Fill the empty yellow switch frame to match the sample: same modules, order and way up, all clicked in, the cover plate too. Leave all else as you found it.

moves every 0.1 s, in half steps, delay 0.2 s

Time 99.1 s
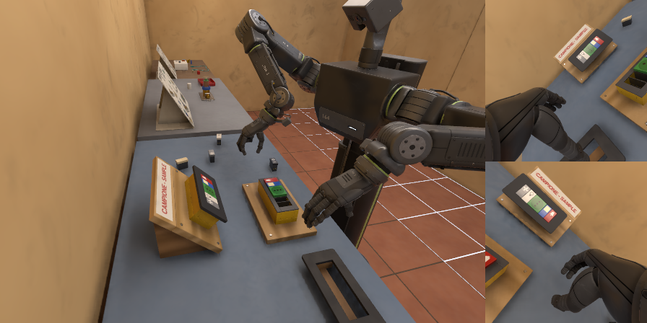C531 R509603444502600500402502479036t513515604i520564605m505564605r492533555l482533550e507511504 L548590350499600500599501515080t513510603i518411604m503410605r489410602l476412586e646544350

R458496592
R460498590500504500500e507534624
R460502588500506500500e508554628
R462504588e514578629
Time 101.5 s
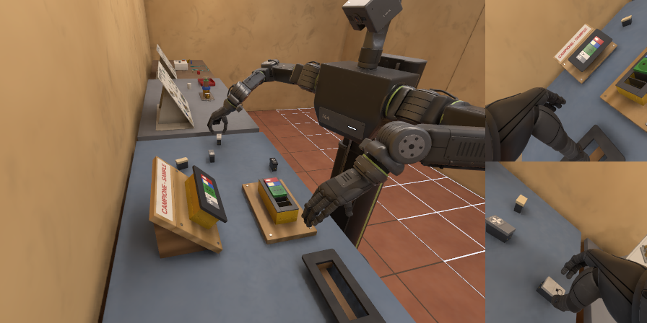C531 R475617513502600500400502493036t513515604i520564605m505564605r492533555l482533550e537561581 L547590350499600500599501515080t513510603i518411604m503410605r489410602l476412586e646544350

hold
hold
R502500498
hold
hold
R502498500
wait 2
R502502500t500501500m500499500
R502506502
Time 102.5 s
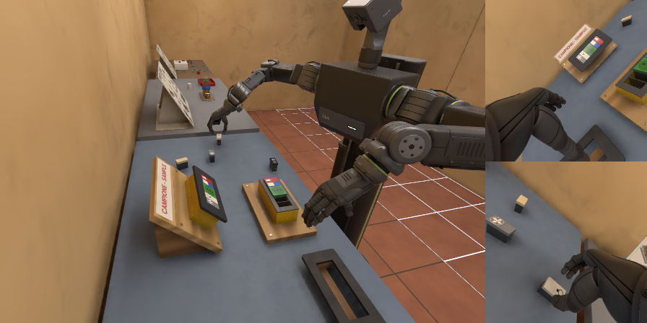C531 R475617513502600501400502493036t513515604i520564605m505564605r492533555l482533550e536561581 L548590350499600500599501515080t513510603i518411604m503410605r489410602l476412586e646544350

R504510503500502500500
R504514503e494490499
R504516501
R504516499
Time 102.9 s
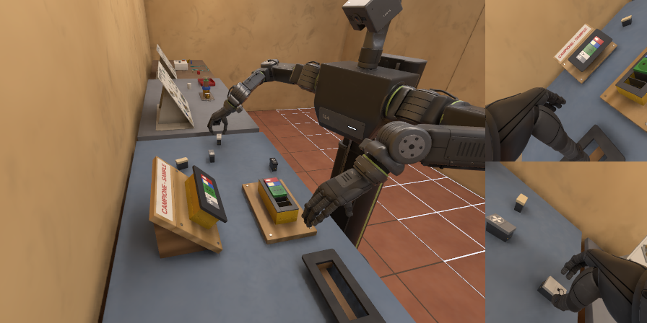C531 R475618513502600501400502494035t513516604i520564605m505563605r492533555l482533550e536561581 L548590350499600500599501515080t513510603i518411604m503410605r489410602l476412586e646544350

R502514498500500502500
R502514500
hold
R502506500
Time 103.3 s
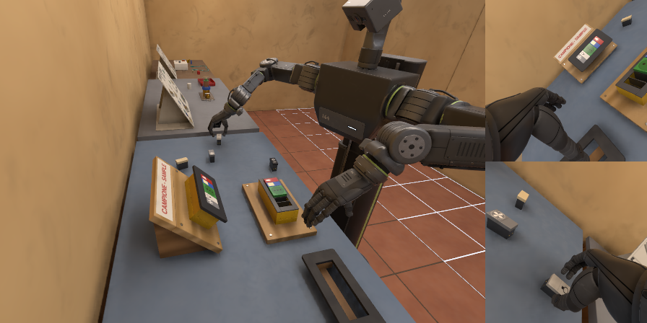C531 R476621513502600500400502494035t513516604i520564605m505563605r492533555l482533550e535559580 L548590350499600500599501515080t513510603i518411604m503410605r489410602l476412586e646544350

hold
hold
hold
Rt500503500i500498500m500497500
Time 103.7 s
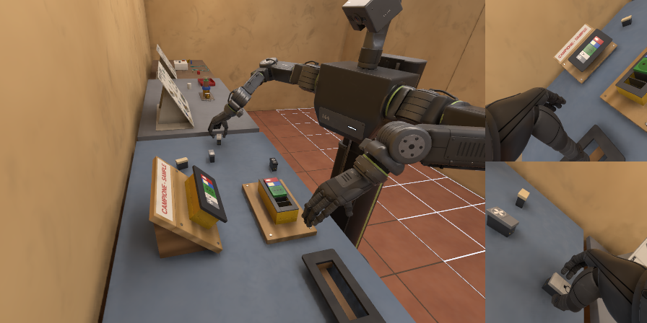C531 R476622513502600500400502494035t513516604i520564605m505563605r492533555l482533550e535559580 L548590350499600500599501515080t513510603i518411604m503410605r489410602l476412586e646544350

Rt500505500i500496500m500495500
Ri500496500m500495500
Rt500504500i500496500m500495500
Rt500504500i500496500m500495500
Rt500504500i500496500m500495500
Rt500504500i500496500m500495500
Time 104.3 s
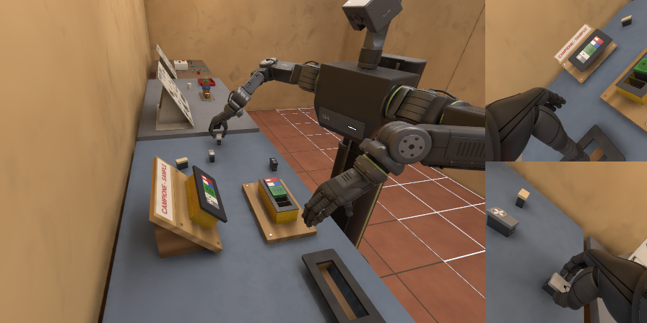C531 R476622513501600500400502494026t513520605i520559605m505558605r492533555l482533550e535559580 L548590350499600500599501515080t513510603i518411604m503410605r489410602l476412586e646544350

Rt499500500i500496500m500499500
Ri500496501
Ri500495500m500501499
Rt501510498i499498499m500495498
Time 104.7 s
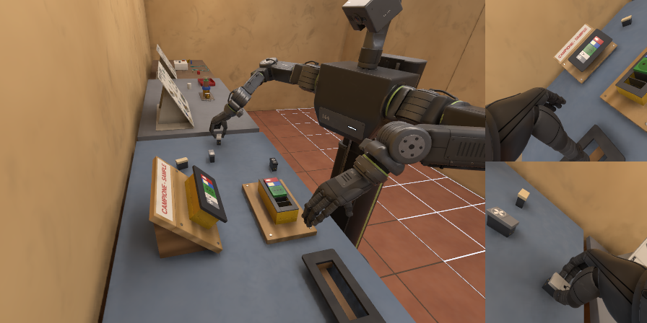C531 R476622513501600500400501494019t513522605i520555605m505554606r492533555l482533550e535559580 L548590350499600500599501515080t513510603i518411604m503410605r489410602l476412586e646544350

Rt502518495i499495498m499492497r500500498l501500498
Rt503524492i498493497m499489496
Ri499491496r500500497
Rt502521493i499490497m500489496l501500498
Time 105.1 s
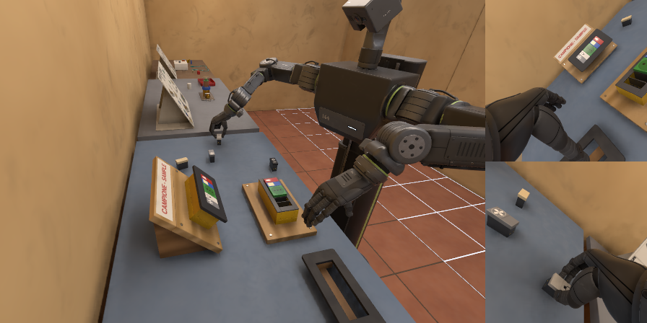C531 R476622513501600500400501494017t513523605i520554605m505553605r492533555l482533550e535559580 L548590350499600500599501515080t513510603i518411604m503410605r489410602l476412586e646544350

Rr500500498
Rr500500498l501500498
hold
R502496500r500500498l500500498
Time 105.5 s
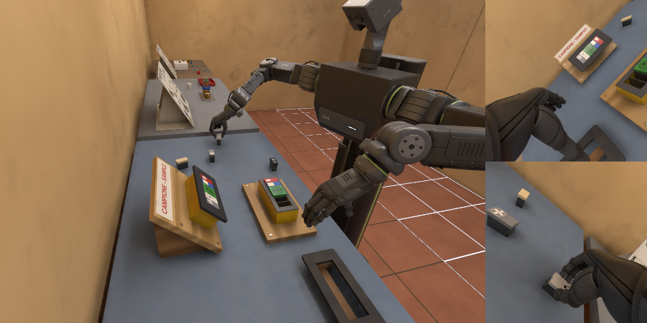C531 R476622513501600500400501494016t513524604i520553605m506553605r492533552l483533547e535559580 L548590350499600500599501515080t513510603i518411604m503410605r489410602l476412586e646544350

R502488500
R500476500r500500498l500500498
R500460498
R503448494498498500500
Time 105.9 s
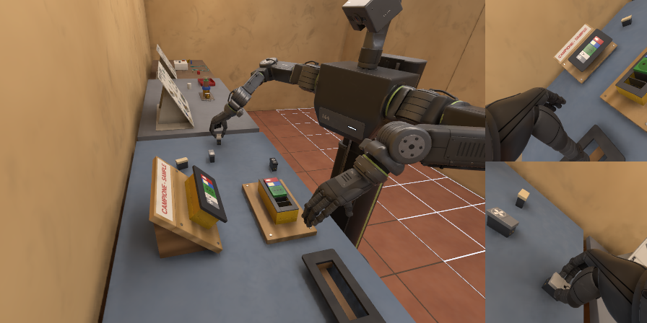C531 R476622513501600500400501494016t513524604i520553605m506553605r492533550l483533545e535559580 L548590350499600500599501515080t513510603i518411604m503410605r489410602l476412586e646544350

R511436484498492500500
R520430471498486500500m499489495r499501499l500501499
R532436451500478500500
R539446434500470500500
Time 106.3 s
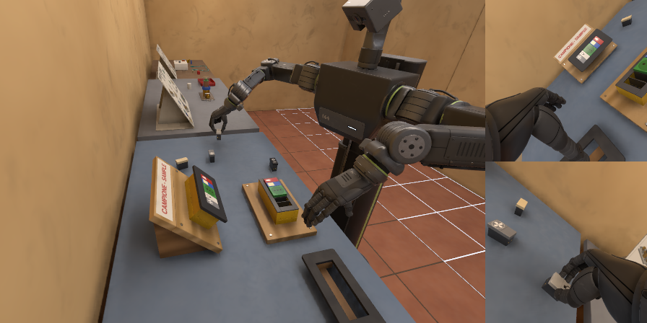C531 R476614512502600500400502493016t513524604i520553605m506553605r492533549l483533544e536559581 L548590350499600500599501515080t513510603i518411604m503410605r489410602l476412586e646544350

R544462421500464500500
R545472417500462500500r500501499l500501500
R547480415500462498500
R547484417500462498500
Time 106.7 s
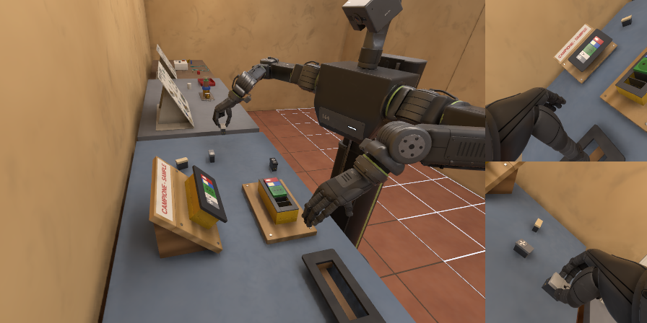C531 R482604502501600500403501477016t513524604i520553605m506553605r491534548l482534543e533558580 L548590350499600500599501515080t513510603i518411604m503410605r489410602l476412586e646544350

R546486419498460500500
R544488419498460500500
R542492419498460500500
R541496416500462500500r500501500e441472446
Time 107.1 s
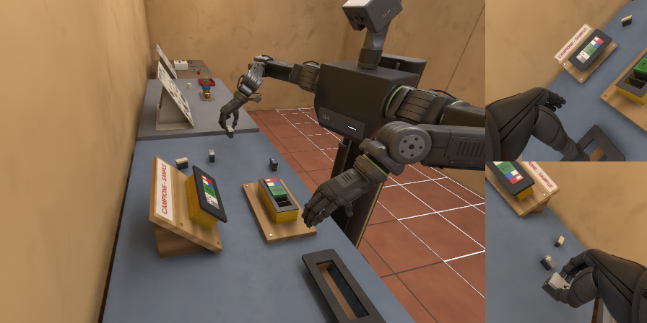C531 R490601488502600501410502456016t513524604i520553605m506553605r492535547l482535543e525554574 L548590350499600500599501515080t513510603i518411604m503410605r489410602l476412586e646544350

R539498416498462500500e442470444
R540498418498462500500
R540498420498460500500
R542498422500460500500
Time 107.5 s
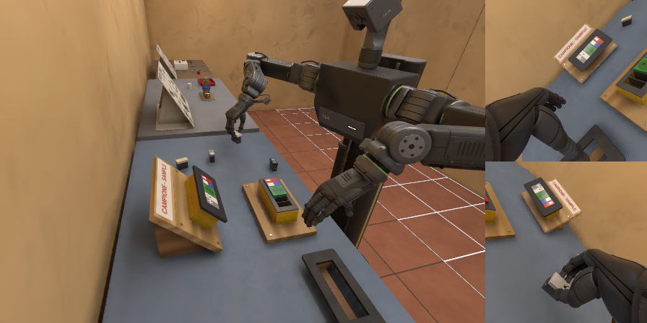C531 R497601475501600501421502439016t513524604i520553605m506553605r492535547l482535543e515550566 L548590350499600500599501515080t513510603i518411604m503410605r489410602l476412586e646544350

R540498422498460500500
R538496422498462500500
R536496421498462500500e460478423
R535496423498462500500e464478422
